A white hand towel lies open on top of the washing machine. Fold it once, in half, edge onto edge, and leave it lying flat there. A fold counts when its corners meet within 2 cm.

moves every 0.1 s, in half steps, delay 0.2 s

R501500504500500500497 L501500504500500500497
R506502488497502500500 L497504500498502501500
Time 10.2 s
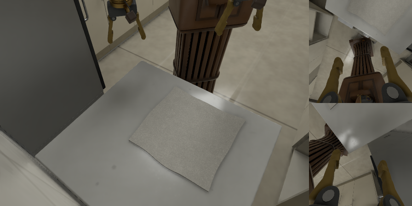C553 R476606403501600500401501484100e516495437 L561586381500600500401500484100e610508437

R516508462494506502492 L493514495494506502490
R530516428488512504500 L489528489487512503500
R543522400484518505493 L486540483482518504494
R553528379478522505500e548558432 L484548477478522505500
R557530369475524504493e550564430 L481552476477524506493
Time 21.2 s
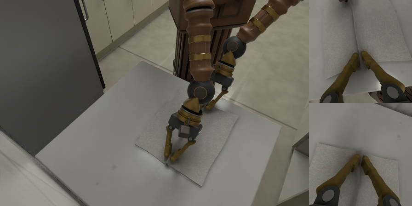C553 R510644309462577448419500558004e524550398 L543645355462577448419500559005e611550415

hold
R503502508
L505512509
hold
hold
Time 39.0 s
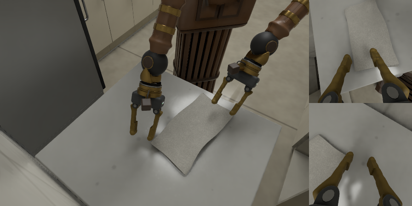C553 R494633324480583448408502539042e514527404 L556631347455577454428500569054e628542416

R649510525540526479500 L546442530
R639528525540526479503 L548452528
R614542522535522480500 L534468524
R586550519529518482500 L519484518
R554550513519512488500
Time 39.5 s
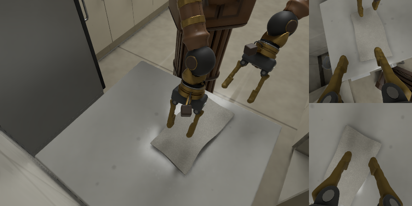C553 R520632326484595472416501554049e511530402 L563619350455576454428499569072e635533420

R530544512
R515528509
hold
L496500511
hold
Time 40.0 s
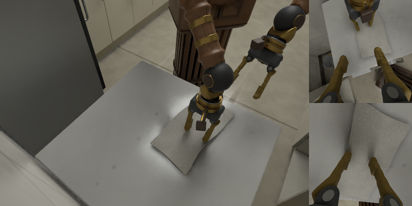C553 R532641328489599487421500561049e514542398 L566617351455577454428499570072e638532422

hold
R499498506
R498502504
R498508504
R498512504
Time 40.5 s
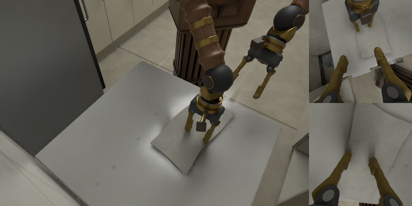C553 R532642328489599486421500561049e514543398 L566617351455577454428499570072e638532422

R498512504
R498512504
R498514507
R499498506
hold
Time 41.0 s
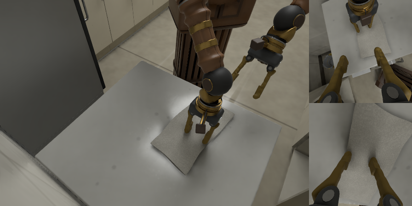C553 R532644328490598486421500561049e515545397 L566617351455577454428499570072e638532422

hold
hold
hold
hold
R496500508
R487500513
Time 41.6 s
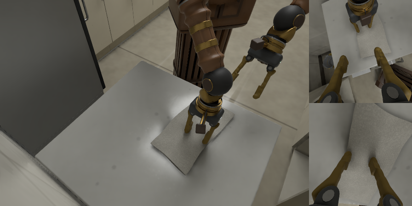C553 R532644328489598486421500561049e515545397 L566617351455577454428499570072e638532421

R475500523498502501500
R455502533500506500500
R436502545500508500503
R419502556500510500503
R406500564500510500503
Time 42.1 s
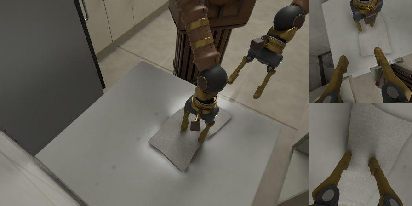C553 R527644331489598486422500563048e512541398 L566617351455577454428499570072e638532422

R399502569500510500500
R396502572500512500500
R395502573500512500500
R393502574501512502500
R393502574501512502500
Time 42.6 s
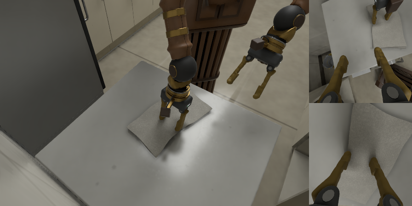C553 R510644342489598487427501568051e504532401 L566617351455577454428499570072e638532421

R395502573501512502500e441498509
R395502573500512500500
R395502573500512500500
R393502574500512500500
R395502573501512502500
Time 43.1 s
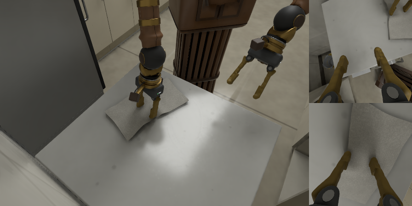C553 R489644355488598488432501574051e494525405 L566617351455577454428499570072e638532421

R402502567501510502500
R415502560501510502500
R433502548
R450502537500506500500
R470502524
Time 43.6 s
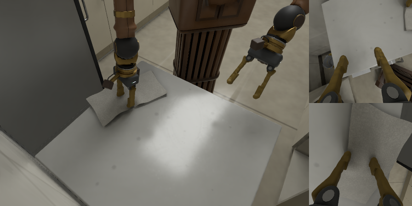C553 R471644367487598489438500579051e483522410 L566617351455577454428499570072e638532422

hold
hold
hold
hold
hold
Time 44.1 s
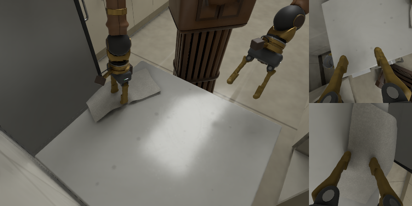C553 R466644370487599489440500580051e479521412 L566617351455577454428499570072e638532422

R506502498498498501500
R518502491500496503500
R534502481
R547500473500494500497
R560502466500492500500
R567502460499492498500
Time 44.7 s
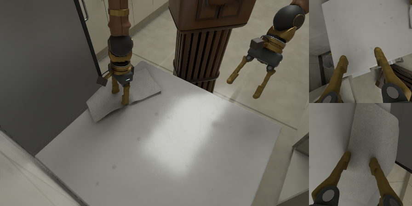C553 R468644369486598489439500579051e482521411 L566617352455577454428499570072e638532422

R581502451499490498500
R593502444499490498500e540544463
R601502438500488500500e546550461
R606502437500488500500e547554460
R606502437499488498500
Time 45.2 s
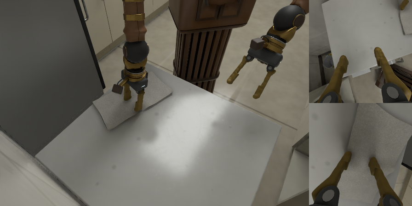C553 R481644360486598489435499576048e489523407 L566617352455577454428499570072e638532422

R607502436499488498500
R607502436499488498500
R607502439499488498500
R599502445499488498500
R587502452499490498500
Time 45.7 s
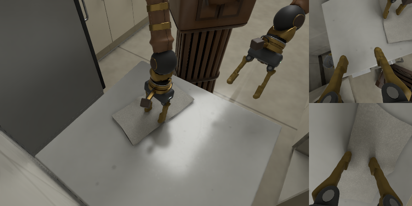C553 R501644347487598488429499570048e499528403 L566617352455577454428499570072e638532421

R568502464499492498500
R551500475499494498500
R530490486
R513480494497498500500
R491460502494496502500
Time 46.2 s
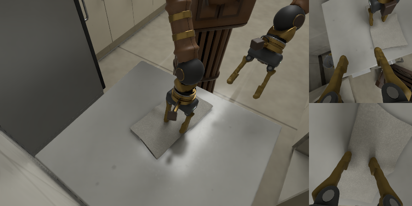C553 R516644338488598488425499566048e507535400 L566617351455577454428499570072e638532421

R469442506488490504506
R438432508482484509500e471462518
R410434512476478511509e467454523
R387444515471474515500e467458523
R376456517471474515504
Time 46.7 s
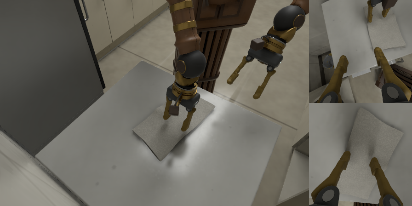C553 R512636337486597480421501561057e505525404 L566617351455577454428499570072e638532421

R370470519471474515500
R366484521473474514500
R365498522474474515500
R365510522472474517500
R371522520470474516500
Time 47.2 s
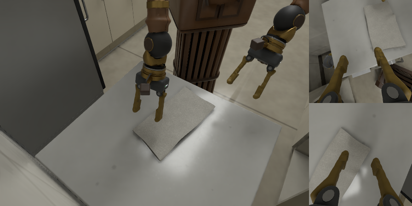C553 R487629339483590459411504546063e503517410 L566617351455577454428499570072e638532421

R377532518470474516500
R397538515468474515500
R420544512471476515500
R448544508479482512500
R469542506485488510500
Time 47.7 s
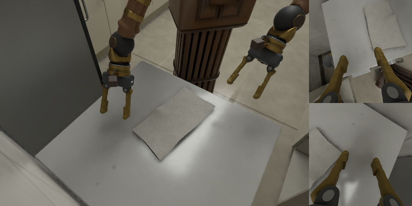C553 R463634342484578440404502529063e510532401 L566617351455577454428499570072e638532421

R484530505
hold
hold
hold
hold
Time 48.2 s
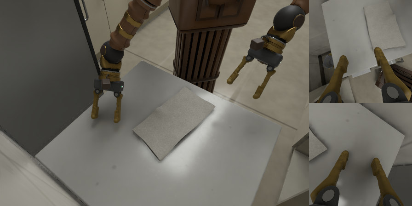C553 R458641342484572432402499522063e510541398 L566617351455577454428499570072e638532421

R502476503500500500503
R504450505500500500506
R507418509e507442522
R511398514e510424533
R516394520e514420540
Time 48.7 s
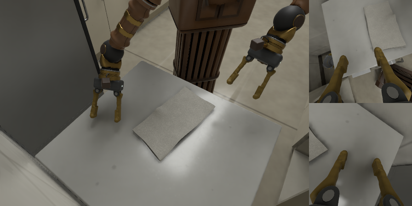C553 R458638342484572432402499522069e510539398 L566617351455577454428499570072e638532421

R517402522502500499504e512426541
R519420524
R516438520
R511462514
hold
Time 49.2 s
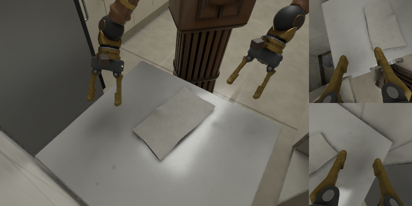C553 R461618345484572432403499522073e514519409 L566617351455577454428499570072e638532421

R502494506
hold
hold
hold
hold
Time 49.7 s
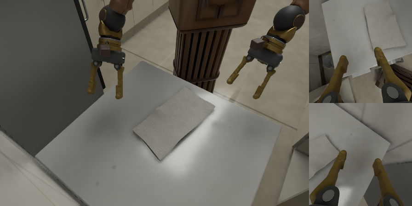C553 R462615346484572432403499522073e514517410 L566617351455577454428499570072e638532422

hold
hold
hold
hold
hold
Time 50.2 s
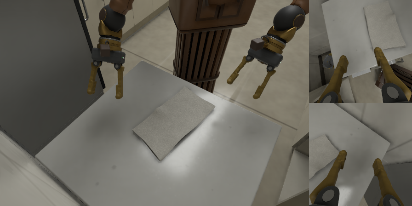C553 R462615346484572432402500522073e514517410 L566617351455577454428499570072e638532422

hold
hold
hold
hold
hold
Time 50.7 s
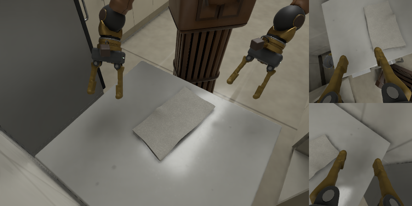C553 R462615346484572432402500522073e514517410 L566617351455577454428499570072e638532422

hold
hold
hold
hold
hold
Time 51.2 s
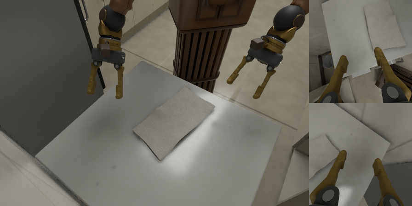C553 R462615346484572432402500522073e514517410 L566617351455577454428499570072e638532422

done
